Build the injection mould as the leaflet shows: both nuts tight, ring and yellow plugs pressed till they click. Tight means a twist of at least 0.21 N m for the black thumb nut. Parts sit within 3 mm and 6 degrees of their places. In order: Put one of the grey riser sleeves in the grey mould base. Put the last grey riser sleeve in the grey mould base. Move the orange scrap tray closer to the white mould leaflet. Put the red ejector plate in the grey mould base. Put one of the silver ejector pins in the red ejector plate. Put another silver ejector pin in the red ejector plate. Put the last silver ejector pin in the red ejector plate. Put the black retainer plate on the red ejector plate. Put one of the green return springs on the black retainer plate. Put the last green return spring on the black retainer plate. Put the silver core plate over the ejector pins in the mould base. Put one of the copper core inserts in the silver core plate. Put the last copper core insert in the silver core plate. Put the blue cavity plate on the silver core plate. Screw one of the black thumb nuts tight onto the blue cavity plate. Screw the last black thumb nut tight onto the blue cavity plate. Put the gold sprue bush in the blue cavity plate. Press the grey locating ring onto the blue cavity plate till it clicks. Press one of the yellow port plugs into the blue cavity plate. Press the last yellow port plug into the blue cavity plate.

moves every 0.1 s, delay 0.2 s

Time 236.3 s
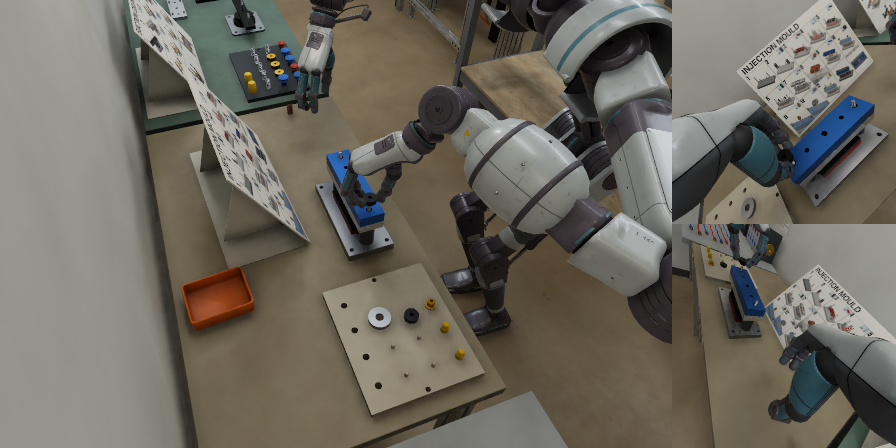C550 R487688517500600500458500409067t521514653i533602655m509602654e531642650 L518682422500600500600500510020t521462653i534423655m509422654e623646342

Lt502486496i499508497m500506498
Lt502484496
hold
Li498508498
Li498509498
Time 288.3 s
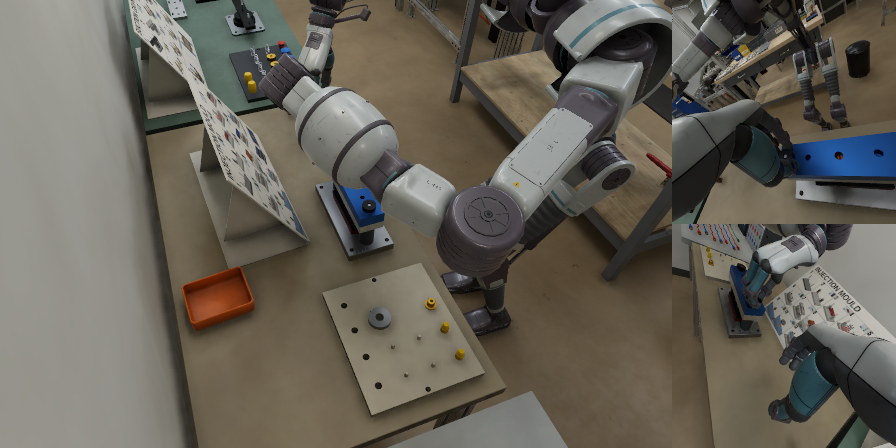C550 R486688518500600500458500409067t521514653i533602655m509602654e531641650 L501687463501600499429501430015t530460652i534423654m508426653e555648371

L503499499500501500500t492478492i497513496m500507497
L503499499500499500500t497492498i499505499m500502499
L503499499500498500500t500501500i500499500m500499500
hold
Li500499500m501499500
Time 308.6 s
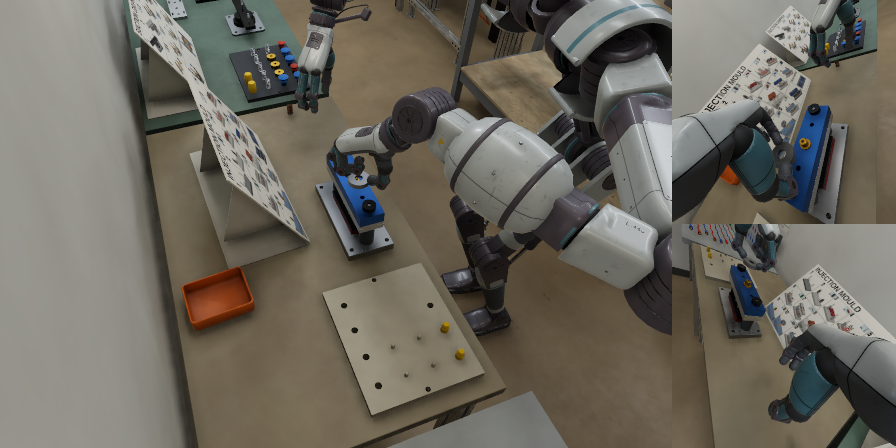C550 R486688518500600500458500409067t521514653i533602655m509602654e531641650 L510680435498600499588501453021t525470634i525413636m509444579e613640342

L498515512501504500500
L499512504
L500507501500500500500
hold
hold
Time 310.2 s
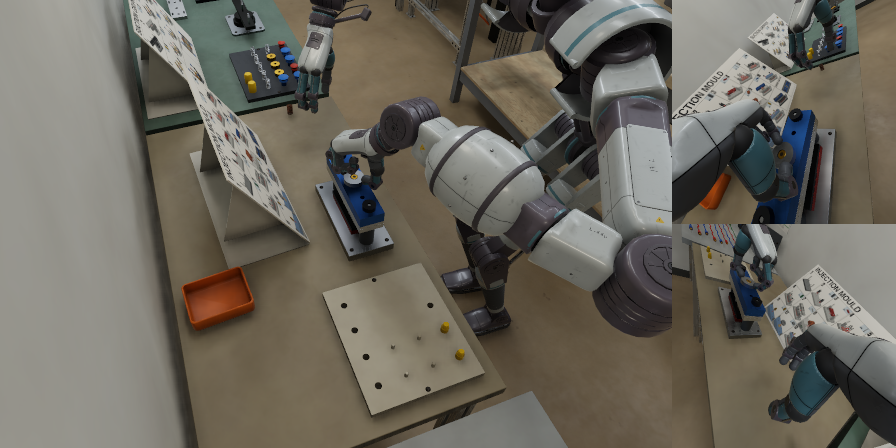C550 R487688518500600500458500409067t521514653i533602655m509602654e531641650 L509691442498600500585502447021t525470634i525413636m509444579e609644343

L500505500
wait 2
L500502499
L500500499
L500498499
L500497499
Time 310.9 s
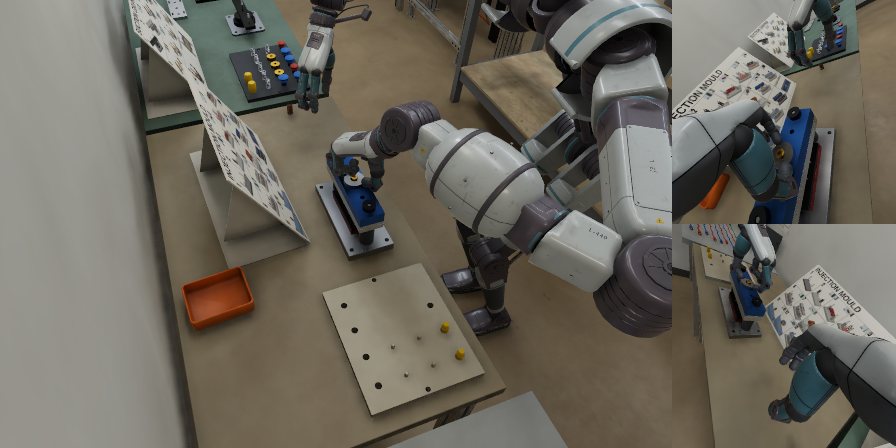C550 R487688518500600500458500409067t521514653i533602655m509602654e531641650 L509692442498600501585502447021t525470634i525413636m509444579e609644343

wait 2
L500499499t499490496i502512495
Lt501500500i500501500
L500500499t500501500i500499500
hold
Lt500502500i500499500
L500500500i500499500
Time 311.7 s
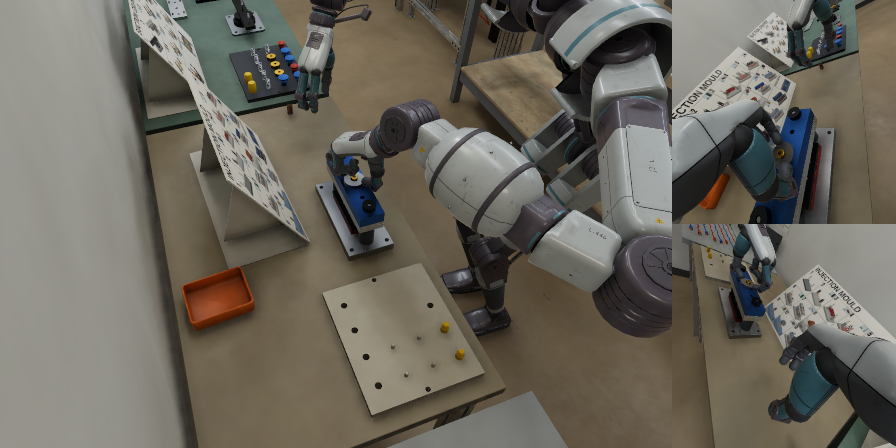C550 R487688517500600500458500409067t521514653i533602655m509602654e531641650 L509692442498600500585501447023t525471634i525412636m509444579e609644343

Lt500506501i499495500m500500501
Lt499506503i498492503m500501506
Lm500502509
Li499498502m500502509
Li500501500m500500507
L500493500t500496497i501505496m500499506
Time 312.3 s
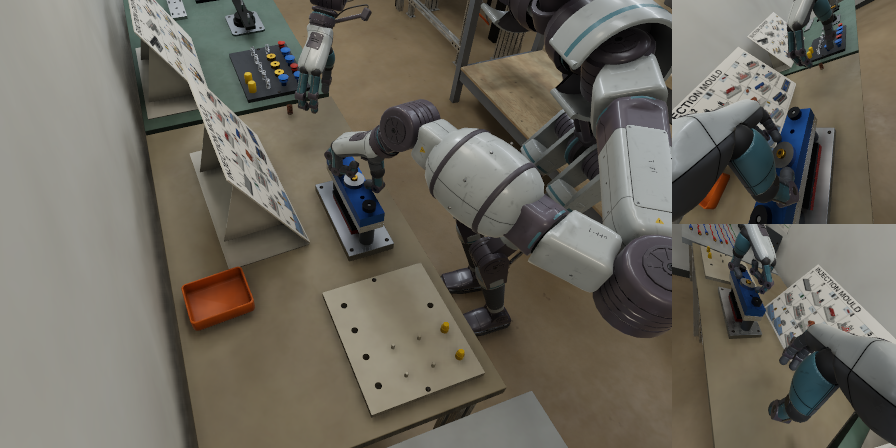C550 R487688517500600500458500409067t521514653i533602655m509602654e531641650 L509692442498600500585502447032t524478636i523404639m509446587e609644343

L501480499t500492497i501508497
L505469491500498500500t500490497i501510497
L512467478500495500500t500491499i501510500
L520478464500492500500i501506500
L526495455500490499500t500499500i500504500
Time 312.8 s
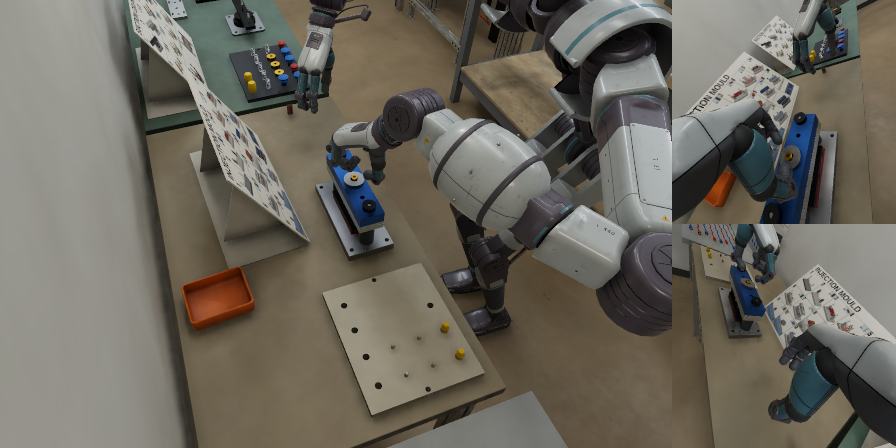C550 R486688518500600500458500409067t521514653i533602655m509602654e531641650 L511682438498600500587502450018t524469633i525415635m509445593e613641342

L528509450500488499500
L528514449500488499500t500500499i500501500
L527515450500488499500t500499500
L527515450500488499500t501498499i501504499m500500499
L528515450500488499500t501500500i500500499m499500500e558479508
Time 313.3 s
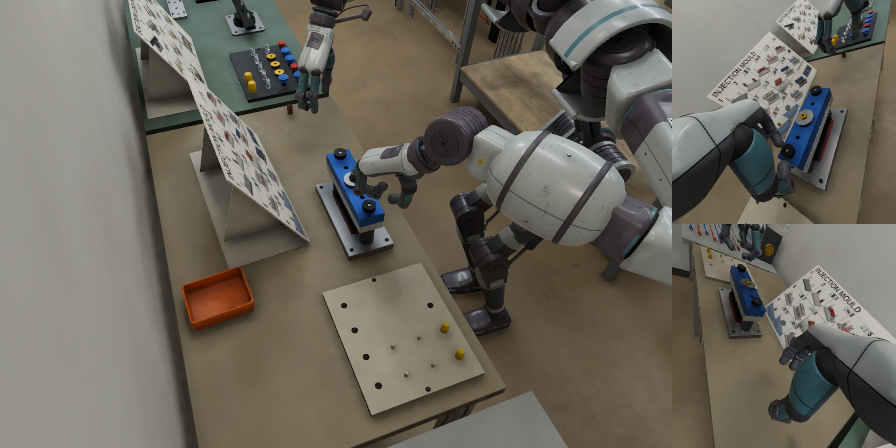C550 R487688517500600500458500409067t521514653i533602655m509602654e531641650 L525684415499600500595501468014t524466633i526419636m509445593e644631340

L528514449500488500500t500499499i500501499m499500500e555480512
L528514449500488500500t500499500i500498500m500500501e551481514
L528515449499488499500e548481514
L527515450499488499500
L527514450499489499500
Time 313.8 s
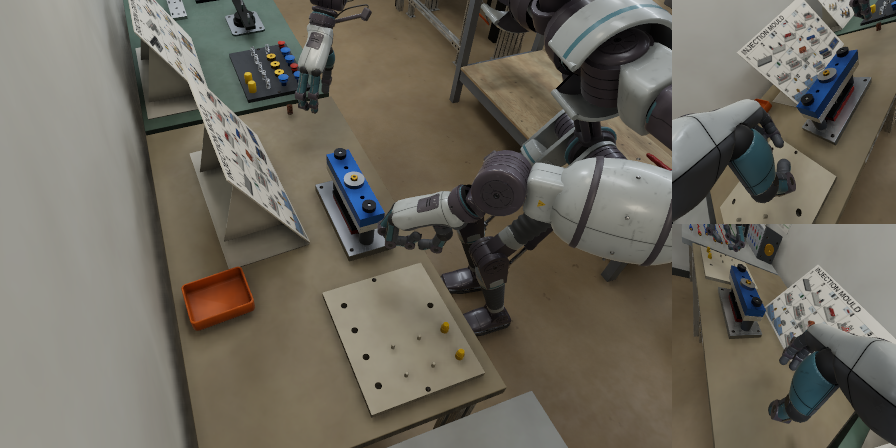C550 R487688517500600500458500409067t521514653i533602655m509602654e531641650 L539691390500600500599500488012t524465633i526419635m508446593e671621346

L527515452500489499500
L525516455500489500500e528488515
L520519464499491500500e520493510
L514521474499494500500e510497506
L508520485499497500500e503498502
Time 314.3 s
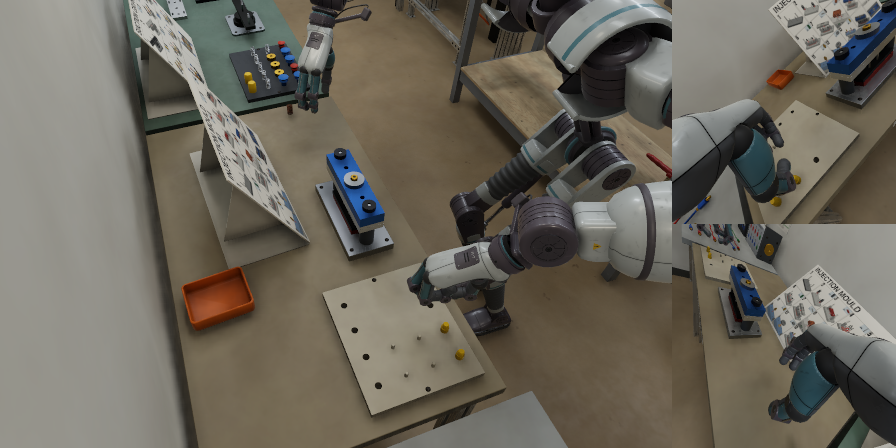C550 R487688518500600500458500409067t521514653i533602655m509602654e531642650 L552699367501600500600499507012t524464633i526419635m508445593e687614354

L504519492500498499500
L501511497
hold
hold
hold
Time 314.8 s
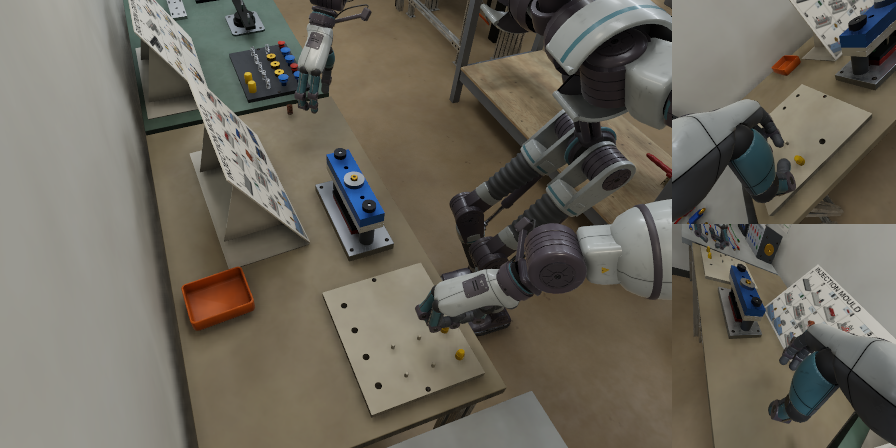C550 R486688517500600500458500409067t521514653i533602655m509602654e531642650 L554707363501600500599499510012t524464633i526419635m508445593e687614354

hold
hold
L499512505
L499523510t500499500i500501500
L500527509t500495500i500504500
L500520504
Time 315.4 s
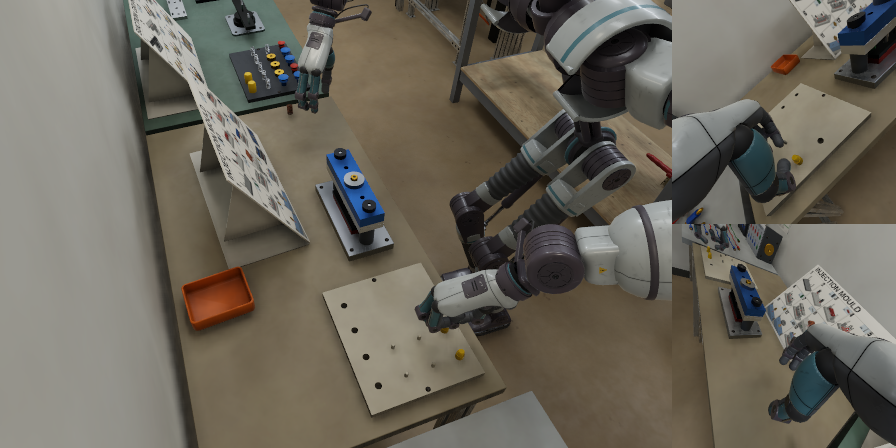C550 R487688518500600500458500409067t521514653i533602655m509602654e531642650 L554711365501600500599499510012t525464633i526419635m508445593e685615353

L500510500i500504500
Li500504500
L500500500t500499500i501504500
Lt500498500i501504500
Lt499497500i500504500
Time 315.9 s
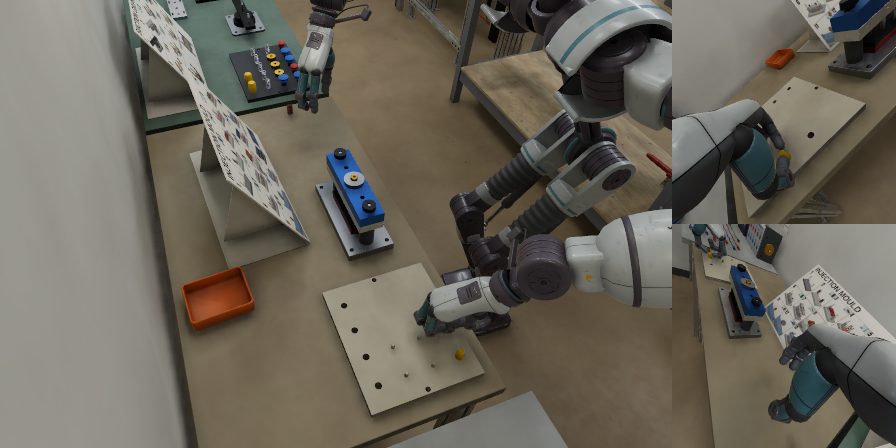C550 R487688517500600500458500409067t521514653i533602655m509602654e531642650 L554716366501600500599499510004t525459633i527425635m509445593e683616352

Lt499497500i500504500
Lt500496500i500504500
Lt500499499i500501499m500500499
Lt501495497i501504497m500500496
Lt502492495i502508495
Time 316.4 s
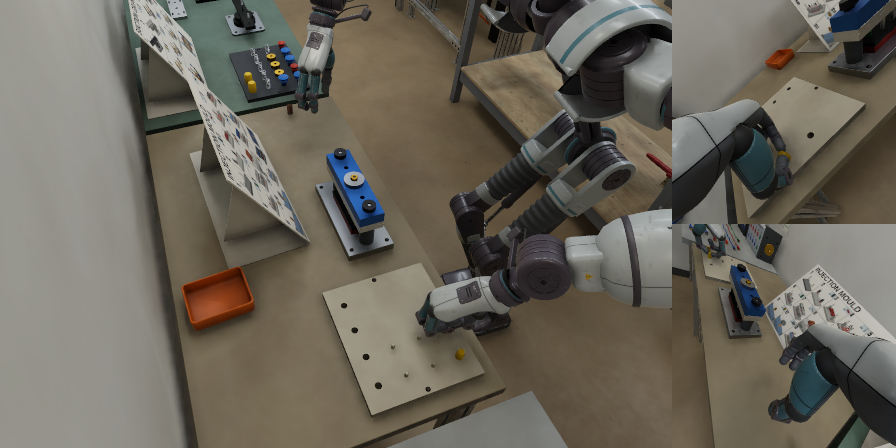C550 R487688518500600500458500409067t521514653i533602655m509602654e531642650 L554716366501600500599499510000t524457633i527429636m509445593e683616352

Lm500500496
L500496500t501491497i501509496m500500496
L500488500m500500496
L501483500t500493498i501508497m500500496e508498503
L501481500t500496499i501505498m500500496e509499504
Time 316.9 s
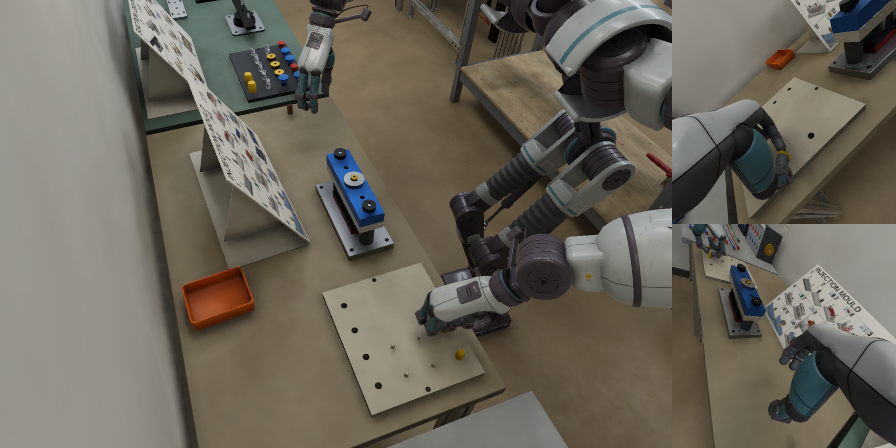C550 R486688517500600500458500409067t521514653i533602655m509602654e531642650 L554714366501600500599499510000t524456632i527429635m509445587e683615352

L500485500t501497499i501504498m500500496
L500494500500500500500m500500496
Lm500500496
Lm500499497
L500500500t500495498i501506497
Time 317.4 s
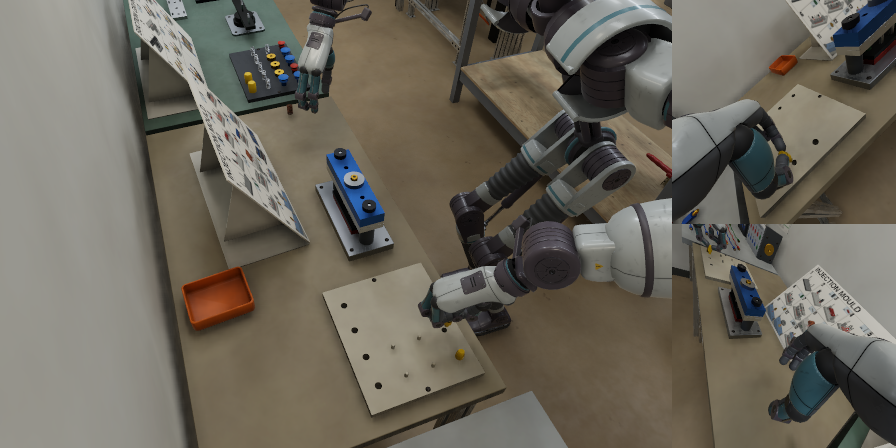C550 R487688518500600500458500409067t521514653i533602655m509602654e531642650 L554709366501600500599499510000t525456633i527429635m509445580e686615353

L500498501
L497490506500501500500
L492482514500502500500
L483476527500504500500t501494498i501507497
L477476537500506500500
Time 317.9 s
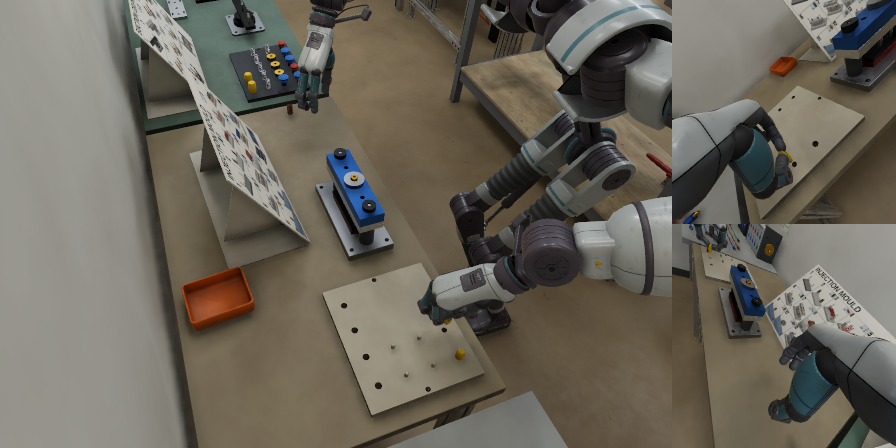C550 R487688517500600500458500409067t521514653i533602655m509602654e531642650 L553705368501600500600499509000t524456633i527429635m509444579e686614353

L473477543500508500500i501507496
L472479544500508500500t501493497i501508496
L472479545500508500500t501492496
L473478545500508501500
L473478545500508501500i502508495
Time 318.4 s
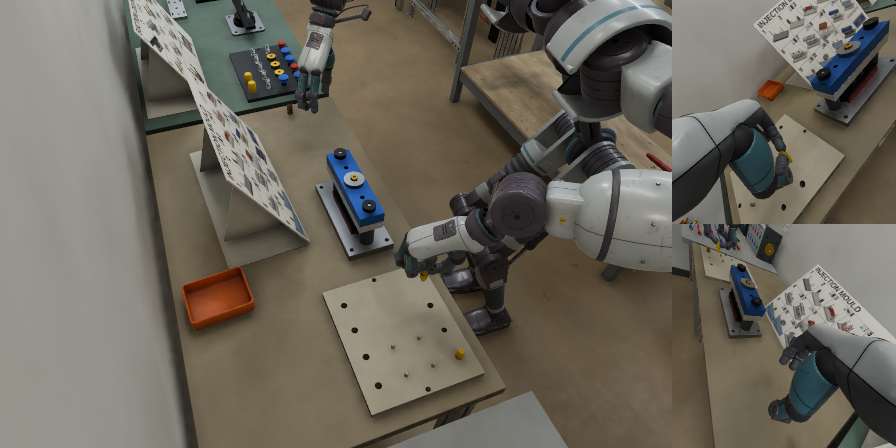C550 R487688517500600500458500409067t521514653i533602655m509602654e531642650 L540694388501600499600499497000t524456633i527430636m509444579e671620347

L473479545500507500500
L473479544500507500500
L473479544500508500500
L473478544500508500500e441517494
L473480544500508500500t501495498i501505497e439514498
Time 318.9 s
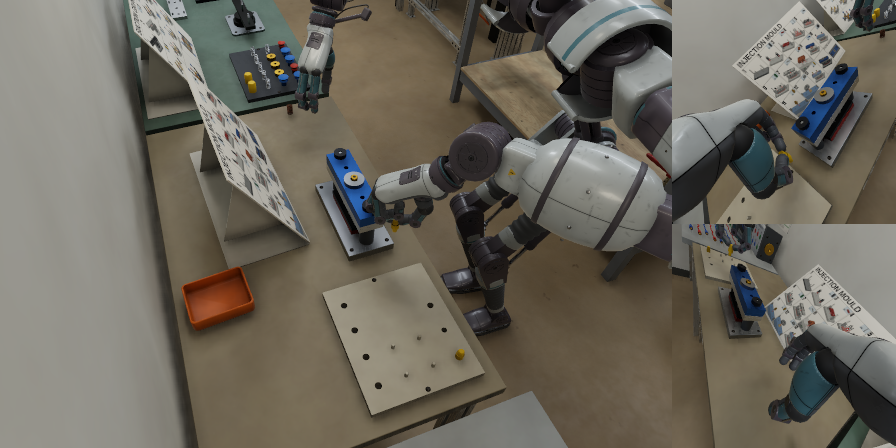C550 R487688517500600500458500409067t521514653i533602655m509602654e531642650 L526683410500600499599500484000t524456633i528430635m509444579e647631341

L475485541500507501500t501496499e442511502
L478495537500506500500i500505497e448512504
L485508526500504500500
L491517515500503501500
L497521506t501495497i501506497
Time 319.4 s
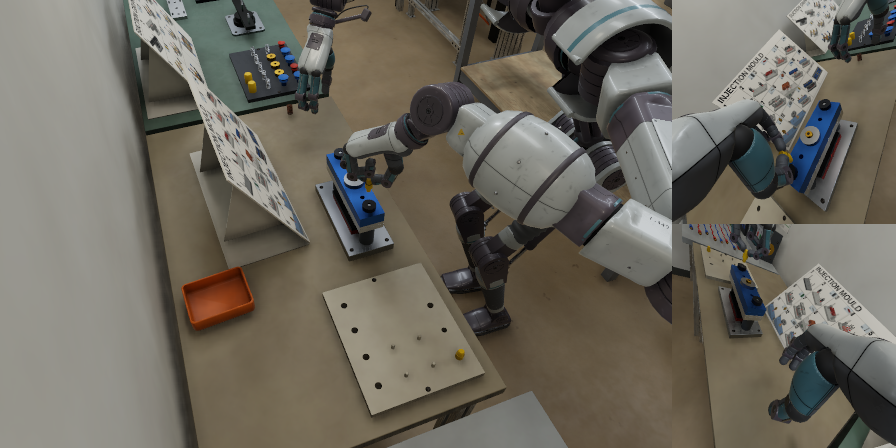C550 R486688518500600500458500409067t521514653i533602655m509602654e531641650 L514678429500600498596500473000t524456633i527430635m509444579e620637341

L499514502t501494497
L500507500
L500503500i501507497
hold
Lt501493497
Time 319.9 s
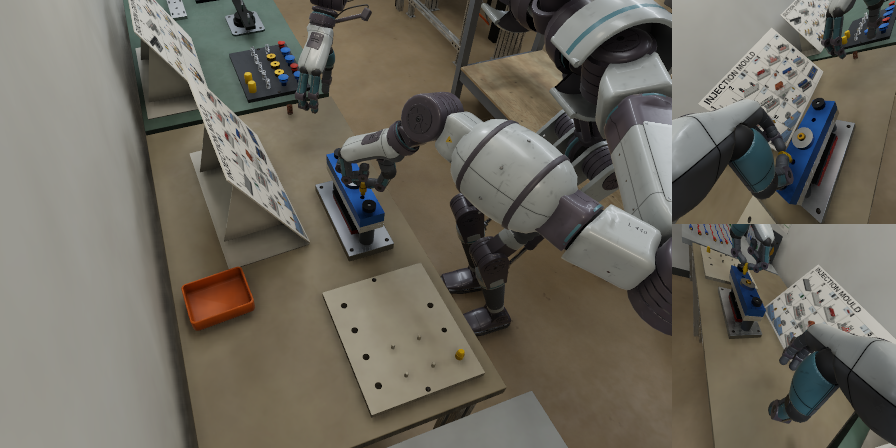C550 R487688517500600500458500409067t521514653i533602655m509602654e531641650 L514684430499600498596501471000t525456633i527430635m509444579e619639341

hold
hold
L500502500500500501500
L500505500500500502500
L500509500500500502500
L500510500
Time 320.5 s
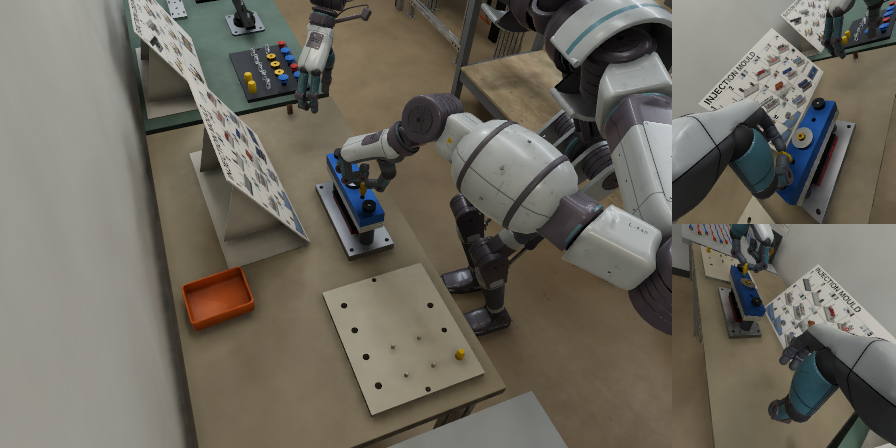C550 R487688518500600500458500409067t521514653i533602655m509602654e531641650 L514685431498600498596502471000t525456633i527430636m509444579e619639341

L500510500
L500509500
L500508500
L500506500
L500505500i502508495
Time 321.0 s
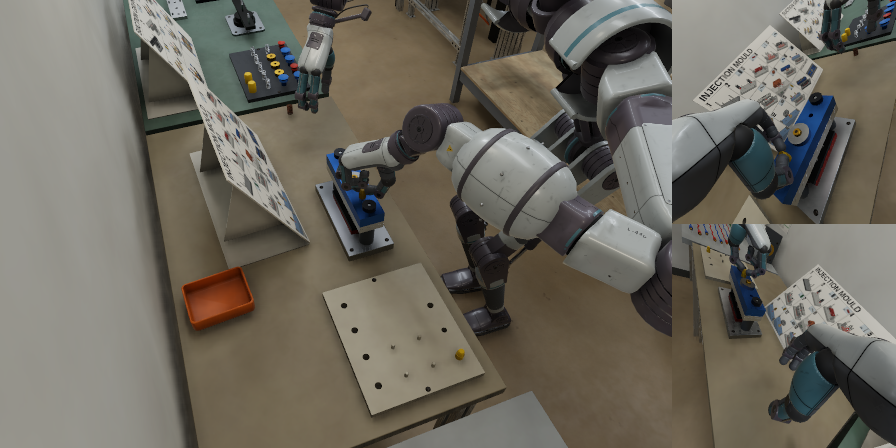C550 R487688517500600500458500409067t521514653i533602655m509602654e531641650 L513690430497600498596503471000t524456633i527430636m509444579e620640341

Lt501492497i502509495
Lt501491497i502510495
Lt501490497i502510495
hold
L500503500
L500501500
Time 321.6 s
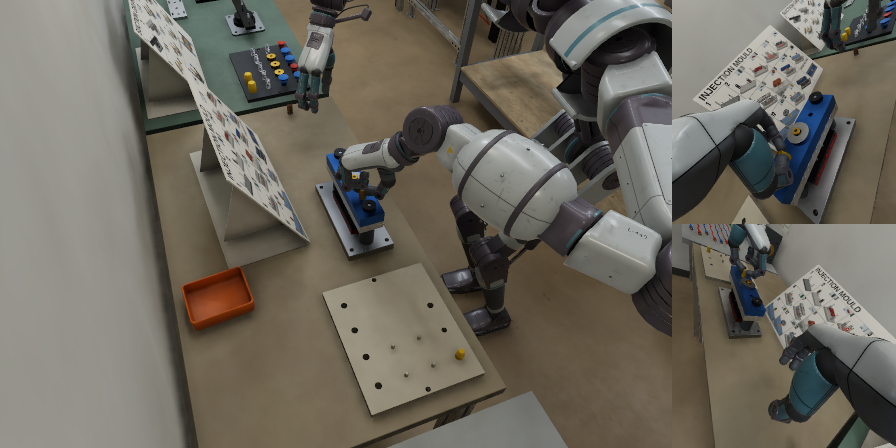C550 R487688518500600500458500409067t521514653i533602655m509602654e531641650 L513690430496600498596503471000t525456633i528430635m509444579e620641341

L500499500
L500498501
L500498501
Lt501494497i501508495
Lt501493497i501509495
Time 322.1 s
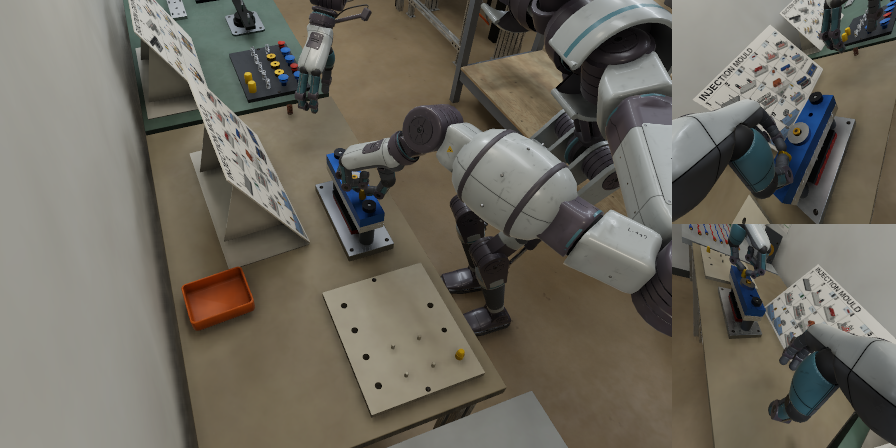C550 R487688517500600500458500409067t521514653i533602655m509602654e531641650 L514689430497600498596503471000t524456633i528430636m509444579e620641341

Lt501494497i501508495
L500499500t501493497i501509495
Lt501494497i501507496
L500500500t500498499i500502499
L500501500t500501500i500499500
hold
Lt500501500i500499500
Lt500501500i500499500
Lt500503500i500497500
Lt500508500i499492499m500501504
Lt500509500i499492499m500500507
Lt500505500m500500507
L500499500t500501500i499498500m500500508
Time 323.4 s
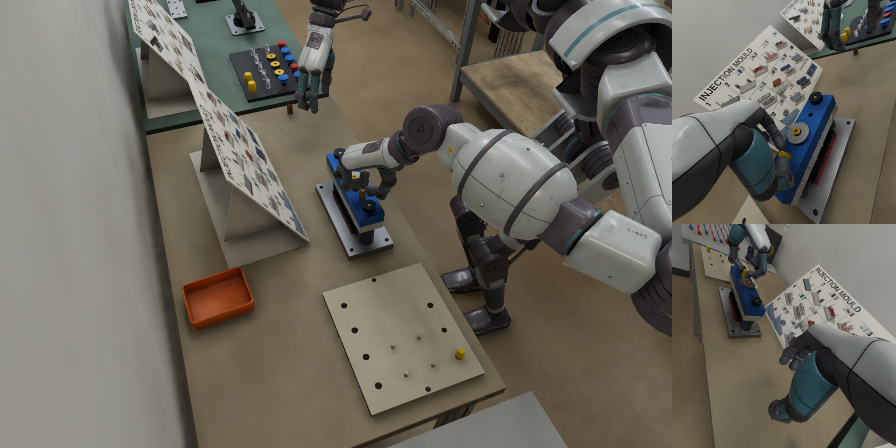C550 R487688518500600500458500409067t521514653i533602655m509602654e531641650 L514690430497600498596503471010t524464633i527422635m509445582e620641341

L501489499t500498500m500500506
L503478496500499500500m500501506
L510478481500496500500
L520488465500494499500
L526501454501492499500
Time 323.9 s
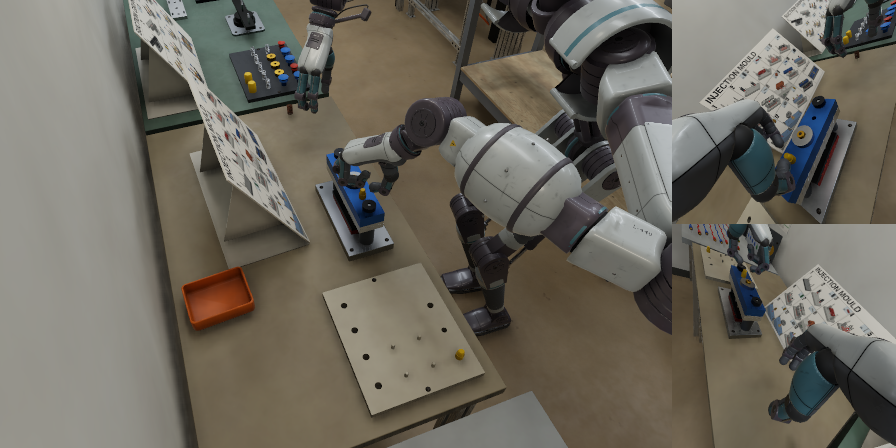C550 R486688518500600500458500409067t521514653i533602655m509602654e531641650 L515683428497600498596503473011t524464633i526419635m509446592e623638341

L528510451501491499500
L527515451501491499500
L526516452500491499500
L526515452500491499500e554481509
L527515452500491499500e552483511
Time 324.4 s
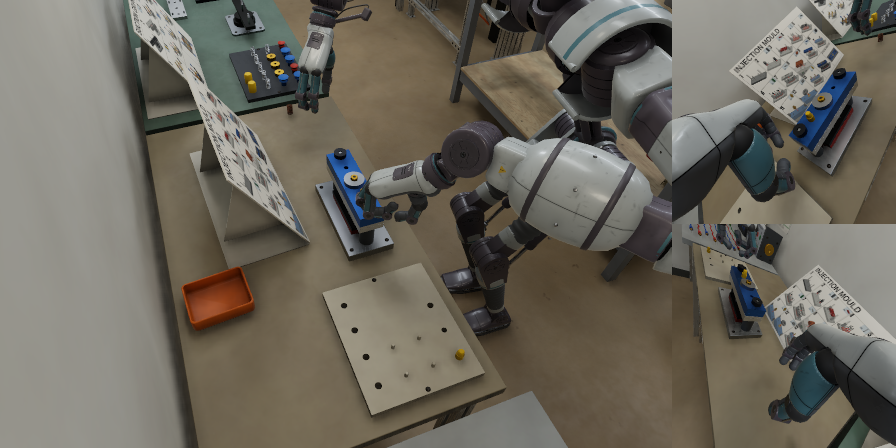C550 R487688517500600500458500409067t521514653i533602655m509602654e531641650 L528687404498600499599502488011t524464633i526419635m509446593e653628342

L527515451500492500500e546484514
L527516451500492499500
L527516451500491499500
L526515452500491499500
L526515452500491499500e531486514
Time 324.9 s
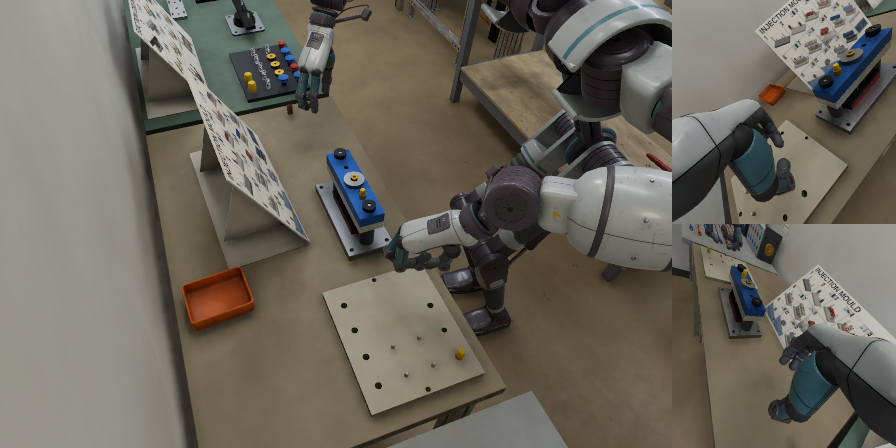C550 R487688517500600500458500409067t521514653i533602655m509602654e531642650 L542695380499600500600501503011t524464633i526419635m509446593e676619348

L526515452500491499500e527489513
L525514455500492500500e524490513
L523514460500493499500e517490510
L519512466500494499500e513493508
L515510473500495499500e510495506
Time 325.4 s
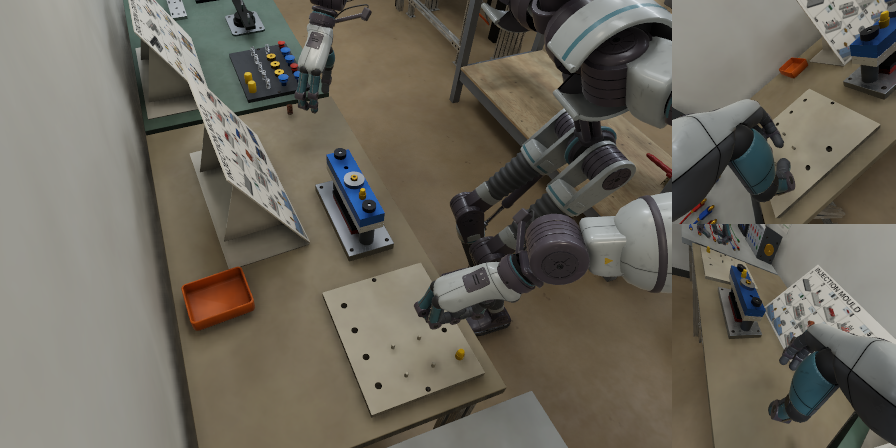C550 R487688517500600500458500409067t521514653i533602655m509602654e531642650 L555702358500600500599500517011t524464633i526419635m509446593e689612355

L510510481500496500500
L506508488499497500500
L503505494
hold
hold
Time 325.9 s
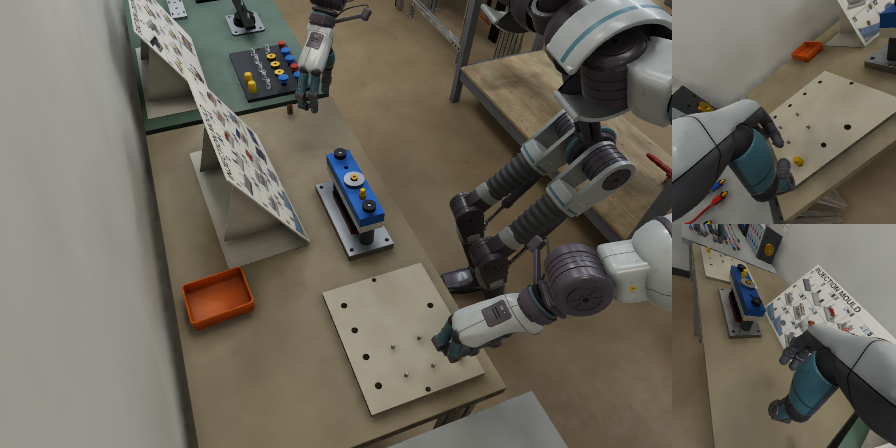C550 R487688517500600500458500409067t521514653i533602655m509602654e531642650 L560707349501600500597499523011t524464633i526419635m509446593e691611357

hold
hold
L499512506
L498523510i500501500
L498526509t500496500i500505500
L499519503
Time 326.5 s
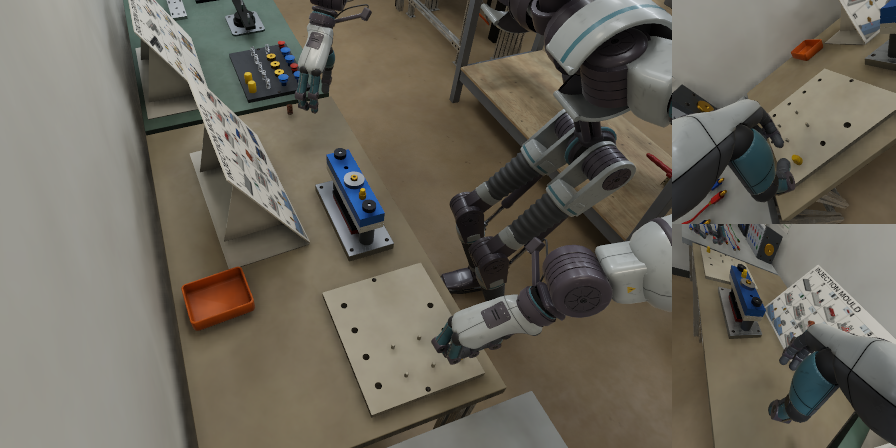C550 R487688518500600500458500409067t521514653i533602655m509602654e531642650 L560711351501600500597499523011t524464633i526420635m509446593e690612356

L500510501i501505500
Lt500497500i501505500
L500500500i501505500
Lt500497500i500505500
Lt500497500i500505500
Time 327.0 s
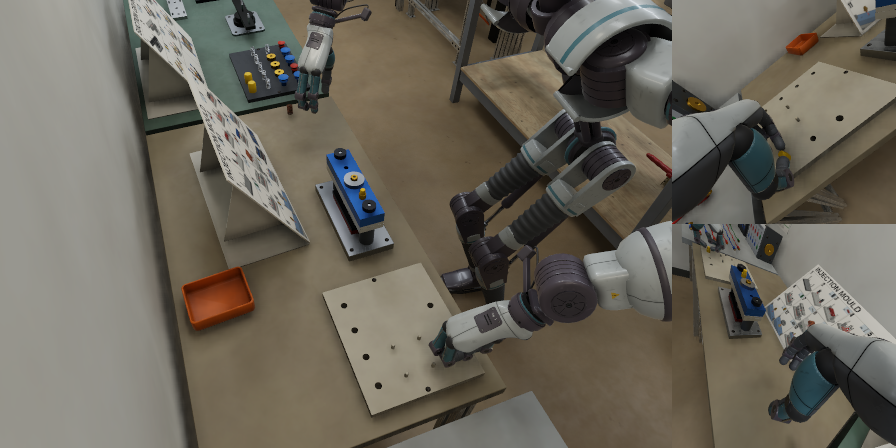C550 R487688518500600500458500409067t521514653i533602655m509602654e531642650 L560716352501600500597499523002t524459633i527427635m509446593e688613354

Lt500499500i499500500
Lt501497498i501503498m500500499
Lt501494496i501506496m500500496
Lt501491495i502510495
Li502509495m500500496
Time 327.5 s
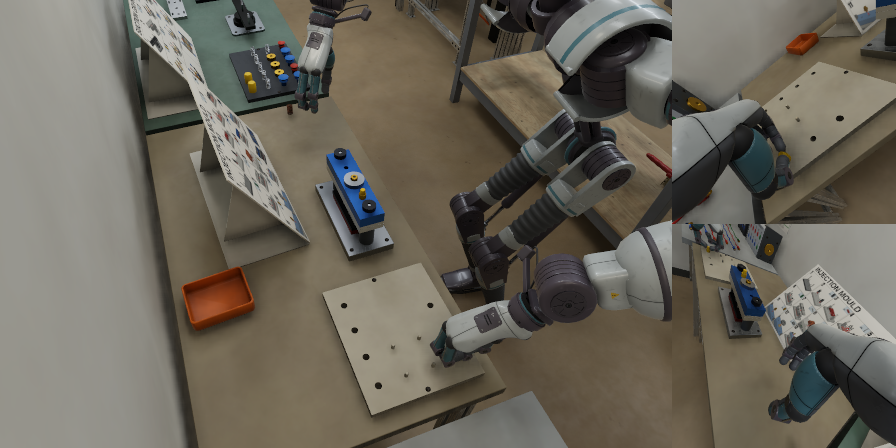C550 R487688518500600500458500409067t521514653i533602655m509602654e531642650 L559716352501600500597499523000t524457633i527430635m509446591e688613354

Lt501491496i502510495m500500496
L501496500t500495498i501506497m500500496
L501489500t500497499i500505498m500500496
L501483500m500500496e507498504
L500480500i501505498m500500496
